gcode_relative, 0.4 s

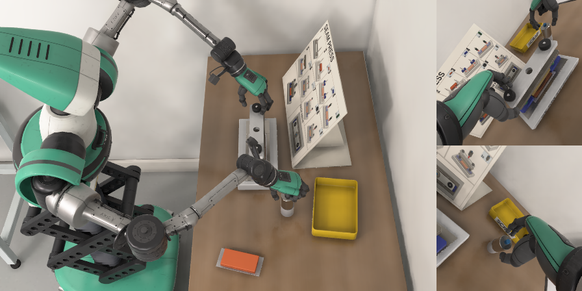R 673 -107 897, 0 0 -100, 98 18 0, 49, tips 15 15 124, 24 79 126, 6 79 125, -10 40 59, -22 40 53. L 575 199 952, 0 0 -100, -91 42 0, 51, tips 15 -13 124, 24 -80 125, 6 -80 125, -10 -40 66, -22 -39 60. Base. Camera 627 -962 2227, -10 61 -78, 99 5 -9

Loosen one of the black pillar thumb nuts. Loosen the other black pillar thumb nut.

T1 G91 G1 X-39.3 Y54.0 Z35.3 A0.0 B-0.1 C5.8 S51.0
T1 M100 (ring) 0.1 -0.3 1.1
T1 M100 (little) -0.5 0.2 2.9
T2 G91 G1 X0.0 Y0.0 Z0.0 A0.0 B0.0 C0.0 S51.2
